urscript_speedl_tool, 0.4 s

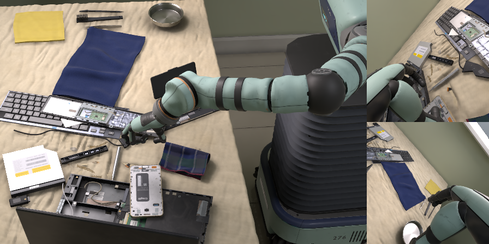R 99 880 1470, 0 100 0, -99 0 -11, 81, tips 13 -10 103, 18 89 104, 3 90 105. L -54 1079 966, 4 100 1, 100 -4 7, 26, tips 14 -13 91, 13 -66 92, 5 -37 62. Camera 1171, 2 72 69, 100 -3 0

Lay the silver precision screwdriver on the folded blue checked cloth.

speedl(in_tool([0.000, 0.000, 0.000, 0.00, 0.00, 0.00]), a=5) # right
rq_move(0) # right
set_thumb([0.000, 0.000, 0.000]) # right
set_index([0.000, 0.000, 0.000]) # right
set_middle([0.000, 0.000, 0.000]) # right
speedl(in_tool([0.043, -0.143, 0.078, 0.05, -0.01, 0.31]), a=5) # left
rq_move(202) # left
set_thumb([-0.002, -0.002, -0.001]) # left
set_index([0.000, 0.012, 0.000]) # left
set_middle([0.000, 0.000, 0.000]) # left
